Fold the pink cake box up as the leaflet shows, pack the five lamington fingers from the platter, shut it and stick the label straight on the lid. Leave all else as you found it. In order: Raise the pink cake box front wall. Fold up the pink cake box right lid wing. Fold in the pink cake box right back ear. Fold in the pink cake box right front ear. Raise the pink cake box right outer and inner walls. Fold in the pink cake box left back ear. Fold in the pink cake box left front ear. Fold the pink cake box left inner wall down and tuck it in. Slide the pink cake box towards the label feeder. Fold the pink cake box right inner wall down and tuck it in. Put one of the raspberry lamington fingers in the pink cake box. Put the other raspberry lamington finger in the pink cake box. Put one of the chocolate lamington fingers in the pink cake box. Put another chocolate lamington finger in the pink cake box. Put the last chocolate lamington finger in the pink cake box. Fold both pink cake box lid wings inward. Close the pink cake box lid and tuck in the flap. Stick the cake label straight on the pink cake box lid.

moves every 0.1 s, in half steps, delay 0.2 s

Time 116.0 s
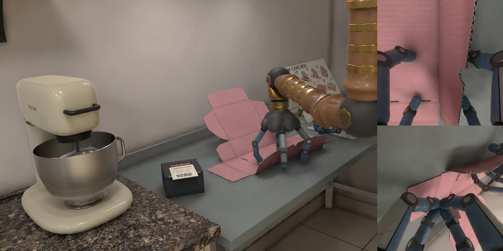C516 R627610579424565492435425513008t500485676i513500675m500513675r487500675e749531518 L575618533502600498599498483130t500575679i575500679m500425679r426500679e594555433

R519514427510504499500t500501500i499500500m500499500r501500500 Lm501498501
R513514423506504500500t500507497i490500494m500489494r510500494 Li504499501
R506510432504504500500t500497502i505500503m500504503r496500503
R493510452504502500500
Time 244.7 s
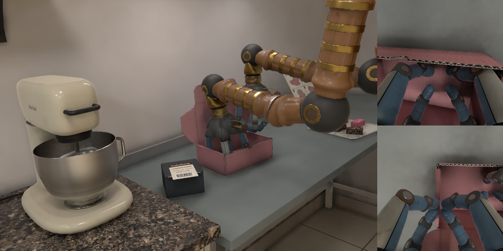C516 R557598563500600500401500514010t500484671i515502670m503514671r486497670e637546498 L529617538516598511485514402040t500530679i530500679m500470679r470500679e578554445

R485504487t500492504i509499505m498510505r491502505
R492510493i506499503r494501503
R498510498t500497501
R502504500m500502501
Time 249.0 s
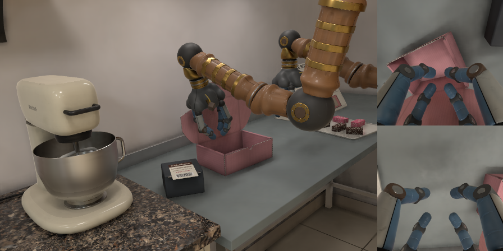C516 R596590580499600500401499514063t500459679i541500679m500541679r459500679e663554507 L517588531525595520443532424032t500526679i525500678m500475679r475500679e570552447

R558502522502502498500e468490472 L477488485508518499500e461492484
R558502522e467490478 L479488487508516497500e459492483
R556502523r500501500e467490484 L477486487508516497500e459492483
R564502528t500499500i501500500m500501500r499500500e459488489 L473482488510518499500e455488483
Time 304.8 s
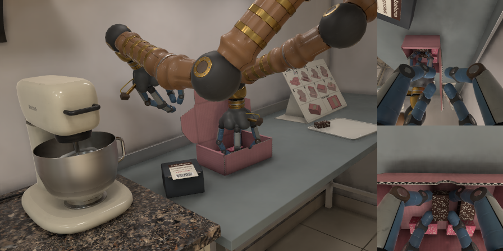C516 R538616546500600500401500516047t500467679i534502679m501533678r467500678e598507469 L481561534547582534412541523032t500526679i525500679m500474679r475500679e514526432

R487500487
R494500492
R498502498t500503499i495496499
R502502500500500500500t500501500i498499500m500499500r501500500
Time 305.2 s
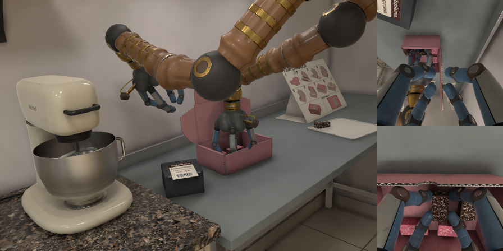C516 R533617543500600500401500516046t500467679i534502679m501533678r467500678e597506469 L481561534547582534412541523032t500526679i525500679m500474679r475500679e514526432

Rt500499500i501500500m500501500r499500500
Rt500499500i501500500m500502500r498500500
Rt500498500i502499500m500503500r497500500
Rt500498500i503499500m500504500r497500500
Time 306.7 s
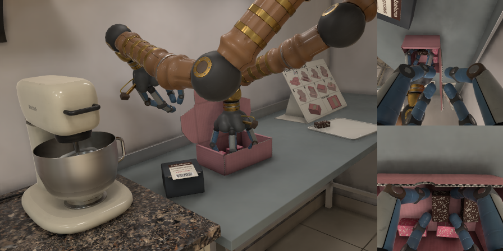C516 R533617543500600500401500516063t500459679i541500679m500541679r460500679e597506470 L481561534547582534412541523032t500526679i525500679m500474679r475500679e514526432

R504460502t500501500r501500500e487480491
R504438502i499500500m500499500r500501500
R508424505
R523416515e491468483
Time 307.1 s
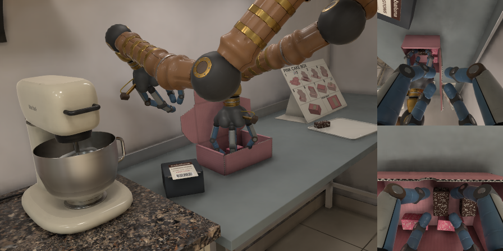C516 R533612543500600500401500516062t500459679i541500679m500541679r460500679e597504468 L481561534547582534412541523032t500526679i525500679m500474679r475500679e514526432

R544422525500502498500
R558444530500510498500
R566470532500520498500e494490496
R570484534500528498500
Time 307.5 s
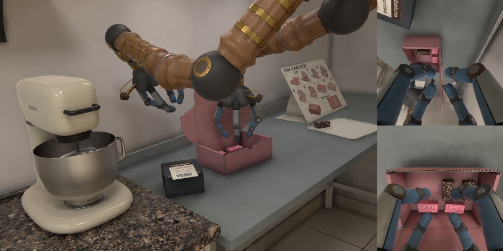C516 R539595547500600501402499517061t500460679i540500679m500540679r460501679e596498462 L481561534547582534412541523032t500526679i525500679m500474679r475500679e514526432

R572490535500532498500
R577492537500532500500
R579490537500532500500t500499500i501500500m500501500e491494511
R579492537500532498500
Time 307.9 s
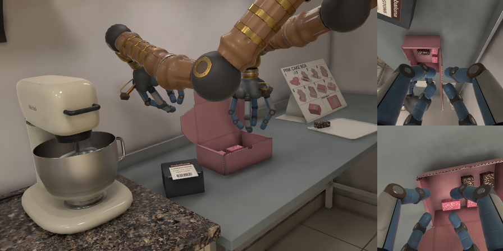C516 R554591554500600500407500538061t500460679i540500679m500540679r460501679e595497461 L481561534547582534412541523032t500526679i525500679m500474679r475500679e514526432

R574492535500532498500
R569496538500532498500
R565496538500532500500e482496529
R563498540500532500500
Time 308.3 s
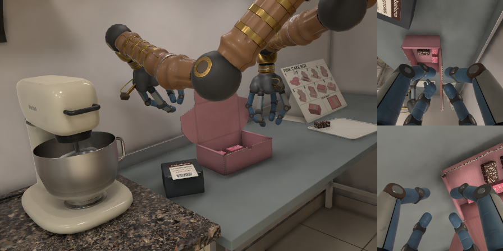C516 R571590563500600500420500559062t500459679i541500679m500541679r460501679e594496463 L481561534547582534412541523032t500526679i525500679m500474679r475500679e514526432

R559500540500532500500r499499500
R559502542500532498500
R557504544500532498500
R555504545500530500500e479498549
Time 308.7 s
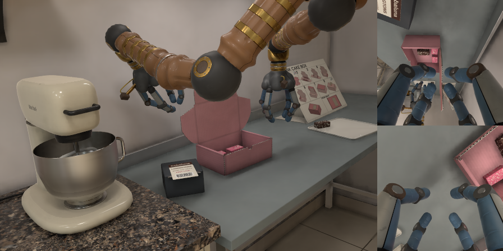C516 R584590572500600500437500577062t500459679i541500679m500541679r459500679e590496469 L481561534547582534412541523032t500526679i525500679m500474679r475500679e514526432

R553504545500530500500
R553504547500532500500
R553504549502532500500t500499500i501500500m500501500r499500500
R551504549502532500500
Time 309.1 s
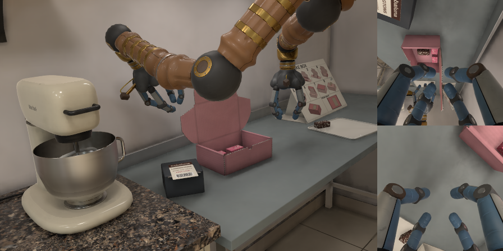C516 R595591582500600500457500590062t500459679i541500679m500541679r459500679e586496480 L481561534546582534412541523032t500526679i525500679m500474679r475500679e514526432

R551504549500532500500
R553506549500532500500e486500567
R555508549500530500500m500501500
R555510549502530500500
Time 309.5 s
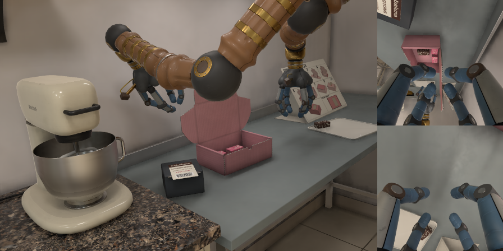C516 R606592593500600500481500598064t500458679i542500679m500542679r458500679e583497492 L481561534546582534412541523032t500526679i525500679m500474679r475500679e515526432

R557510548502532500500
R557510546500532500500
R559510546500532500500e501502574
R563512548502532500500
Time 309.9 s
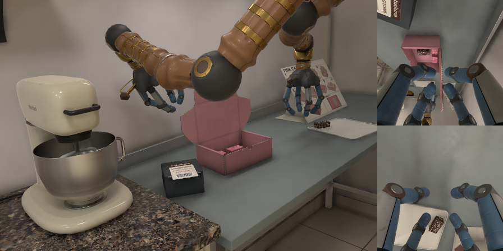C516 R618595603500600500505500600065t500458679i542500679m500543679r458500679e582498507 L481561534546582534412541523032t500526679i525500679m500474679r475500679e515526432

R565514552502532500500
R571520552502532500500
R573528549500530500500e523514583
R567534544500526500500
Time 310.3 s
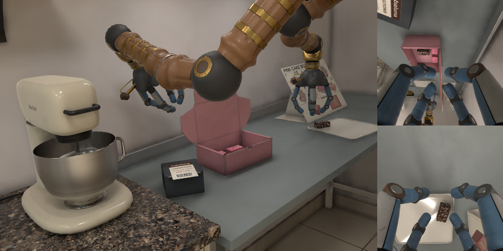C516 R631598615500600500530500596065t500458679i542500679m500543679r458500679e584500524 L481561534546582534412541523032t500526679i525500679m500474679r475500679e515526432

R554538537502520500500
R538540526502512500500
R525534514502506500500
R514520507
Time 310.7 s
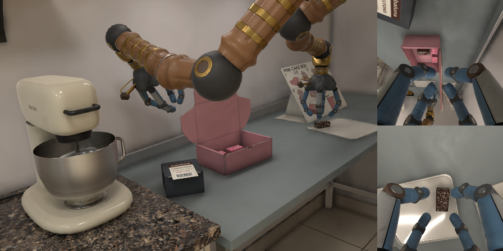C516 R644606624500600499546501589065t500458679i542500679m500543679r458500679e589504540 L481561534546582534412541523032t500526679i525500679m500474679r475500679e515526432

hold
hold
hold
hold
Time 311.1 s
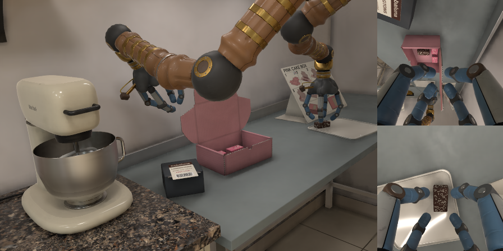C516 R646610625500600500548500588065t500458679i542500679m500543679r458500679e592506543 L481561534546582534412541523032t500526679i525500679m500474679r475500679e515526432

Re509516491
Re521538477
Re528550470
Re532550470
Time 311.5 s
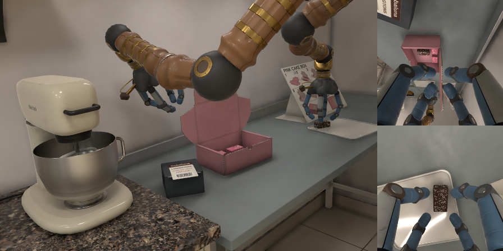C516 R646610625501600500548500588065t500458679i542500679m500543679r458500679e593508542 L481561534547582534412541523032t500526679i525500679m500474679r475500679e514526432

Re536550472
R502500500500500502500e538548474
Re541546477
Re543544479
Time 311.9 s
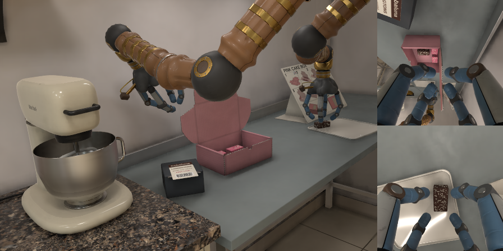C516 R646609625501600500548500588065t500458679i542500679m500543679r458500679e599518534 L481561534546582534412541523032t500526679i525500679m500474679r475500679e514526432

Re545544479
Re547542481
Re547540485
Re549538487
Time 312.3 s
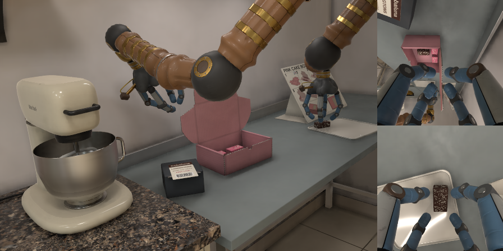C516 R646609625501600500548500588065t500458679i542500679m500543679r458500679e609529528 L481561534547582534412541523032t500526679i525500679m500474679r475500679e514526432

Re551536489
Re552534491
Re554532493
Re544526495
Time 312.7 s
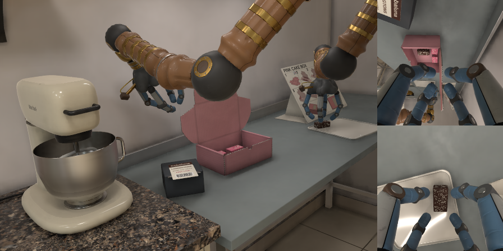C516 R646609625501600500548500588065t500458679i542500679m500543679r458500679e620537524 L481560534547582534412541523032t500526679i525500679m500474679r475500679e514526432

hold
hold
hold
hold
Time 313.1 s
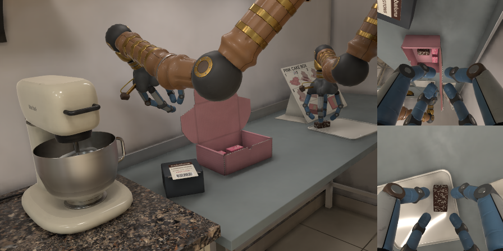C516 R646610625500600500548500588065t500458679i542500679m500543679r458500679e628543522 L481560534546582534412541523032t500526679i525500679m500474679r475500679e514526432

hold
R502510500
R500520502
R500526504
R500526504
